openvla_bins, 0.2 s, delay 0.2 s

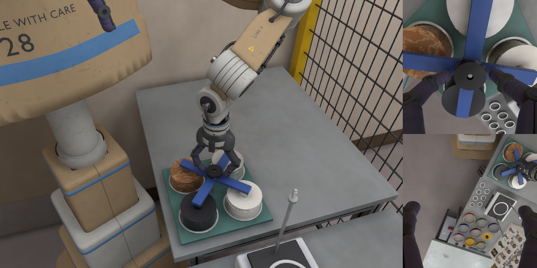R -178 -113 364, 0 72 69, 78 -44 45, 126, tips 0 -74 146, 0 74 147. L 34 93 812, 0 73 69, 96 20 -22, 49, tips 0 33 146, 0 -32 146. Base. Camera 740, -1 -72 -69

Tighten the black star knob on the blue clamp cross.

128 128 128 128 128 128 255 128 128 128 128 128 128 128 128 128 127 70 74 100 128 128 128 128 128 128 128 128 128
